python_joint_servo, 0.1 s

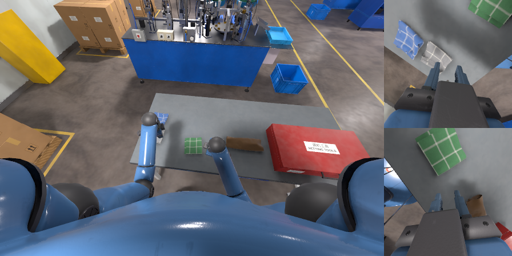R joints -21 -10 120 -6 -93 -51, 412 -111 932, 30 1 -95, 90 -32 29, 33. L joints -2 7 107 -1 -101 -72, 513 208 956, 22 2 -98, -93 -29 -21, 39. Torso joints 771. Base. Head 0 58. Camera 100 0 1682, 53 0 -85, 0 -100 0
right.servo_j([-0.373, -0.180, 2.098, -0.104, -1.626, -0.899])
right.gripper.move(0.033)
left.servo_j([-0.030, 0.115, 1.875, -0.026, -1.770, -1.257])
left.gripper.move(0.039)
torso.move(0.771)
base.move(0.000, 0.000, 0.000)
head.move(-0.001, 1.013)

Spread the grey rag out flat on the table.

left.servo_j([-0.020, 0.146, 1.820, -0.025, -1.765, -1.134])
